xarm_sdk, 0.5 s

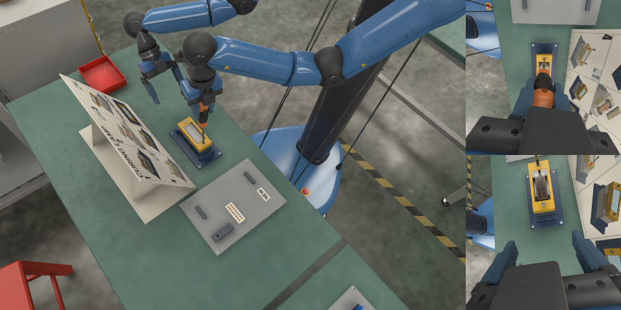R 511 -294 953, 0 57 -82, 100 0 0, 92. L 522 -99 1074, 0 0 -100, 98 -20 0, 31. Base. Camera 844 347 1824, -35 -34 -88, -76 65 5
right.set_servo_cartesian([511.4, -294.1, 952.9, -179.7, -35.1, 89.7])
right.set_gripper_position(828)
left.set_servo_cartesian([522.0, -99.1, 1073.6, -179.9, 0.3, 78.7])
left.set_gripper_position(279)
base.move(0.0, 0.0, 0.0)

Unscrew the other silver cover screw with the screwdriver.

right.set_servo_cartesian([512.2, -294.1, 952.4, -179.6, -35.1, 89.7])
left.set_servo_cartesian([522.8, -99.3, 1073.3, -179.5, 0.1, 99.7])
left.set_gripper_position(4)
base.move(0.1, -0.1, 0.0)
